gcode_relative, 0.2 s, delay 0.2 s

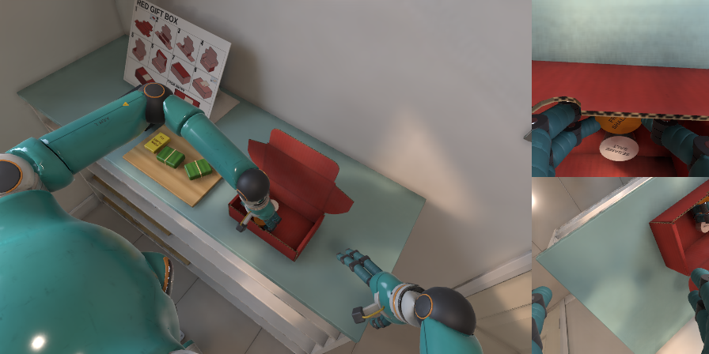R 422 -343 988, 20 36 -91, 34 85 41, 126, tips 0 -75 145, 12 74 147, -12 74 147. L 458 -40 847, 21 2 -98, -10 100 0, 35, tips 0 27 145, 12 -26 147, -12 -25 146. Base. Camera 129 -282 1645, 46 34 -82, 67 -74 7

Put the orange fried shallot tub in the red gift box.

T2 G91 G1 X0.0 Y0.0 Z0.0 A0.0 B0.0 C0.0 S20.1
T2 M100 (thumb) 0.0 1.0 1.0
T2 M100 (middle) 0.0 -1.4 0.4
